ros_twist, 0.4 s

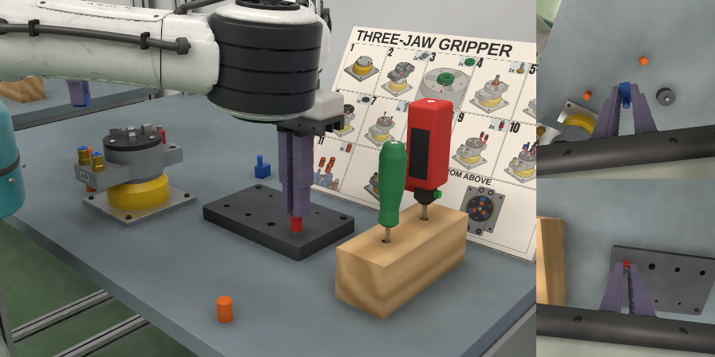R 466 -202 68, 0 0 -100, -24 97 0, 10. L 302 298 148, 2 1 -100, 59 81 2, 17. Base. Camera 53 -853 414, 46 81 -37, 86 -50 -3

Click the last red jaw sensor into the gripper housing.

right_twist: {linear: {x: 0.001, y: 0.000, z: 0.039}, angular: {x: 0.00, y: 0.00, z: 0.00}}
right_gripper: {position: 0.000}
left_twist: {linear: {x: 0.000, y: 0.000, z: 0.000}, angular: {x: 0.00, y: 0.00, z: 0.00}}
left_gripper: {position: 0.000}
cmd_vel: {linear: {x: 0.000, y: 0.000}, angular: {z: 0.000}}
